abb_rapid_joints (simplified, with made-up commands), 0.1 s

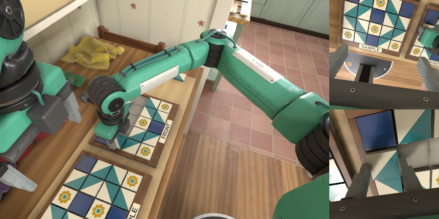R joints 86 50 -87 105 87 -90 60, 573 -253 888, -1 0 -100, -9 -100 0, 45. L joints 102 1 -67 71 94 -115 74, 577 -82 1154, 0 0 -100, 0 -100 0, 110. Torso joints 559. Base. Camera 399 15 1435, 8 -62 -78, -96 -25 9
T_ROB_R: MoveAbsJ [85.8,50.1,-87.5,105.1,87.4,-90.1,59.9], v10, fine, tool0;
T_ROB_R: g_MoveTo 45.1;
T_ROB_L: MoveAbsJ [101.7,0.6,-67.5,71.4,94.4,-115.0,74.1], v10, fine, tool0;
T_ROB_L: g_MoveTo 110.0;
Set_torso [559.0];
Set_base [0.0,0.0,0.0];

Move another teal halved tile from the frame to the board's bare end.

T_ROB_R: MoveAbsJ [86.7,51.7,-86.7,106.1,88.4,-91.3,59.2], v100, fine, tool0;
T_ROB_R: g_MoveTo 40.3;
Set_base [0.0,0.1,0.0];
